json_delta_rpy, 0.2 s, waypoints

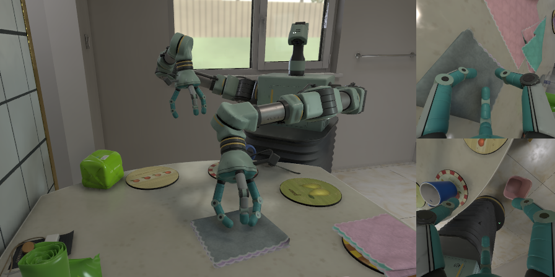R 410 -261 170, 10 23 -97, -63 -74 -23, 105, tips 0 -61 147, 53 30 146, -52 30 147. L 762 113 45, 52 41 -75, 59 46 66, 39, tips 0 28 146, 23 -13 146, -24 -14 146. Camera 1248 338 393, -81 -51 -30, -53 85 -1

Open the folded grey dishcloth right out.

{"right": {"position": {"x": -0.5, "y": 0.0, "z": 0.2}, "rotation": {"roll": -0.1, "pitch": 0.0, "yaw": 0.0}, "thumb": {"thumb_x": 0.0, "thumb_y": 0.1, "thumb_z": -0.1}, "index": {"index_x": 0.1, "index_y": -0.1, "index_z": -0.3}, "middle": {"middle_x": -0.9, "middle_y": 0.6, "middle_z": -0.1}}, "left": {"position": {"x": 1.8, "y": 49.5, "z": 5.2}, "rotation": {"roll": -1.9, "pitch": 1.9, "yaw": -10.0}, "grip": 0.13, "thumb": {"thumb_x": 0.0, "thumb_y": -12.0, "thumb_z": -4.0}, "index": {"index_x": -13.0, "index_y": 8.0, "index_z": -5.0}, "middle": {"middle_x": 13.0, "middle_y": 7.0, "middle_z": -5.0}}}
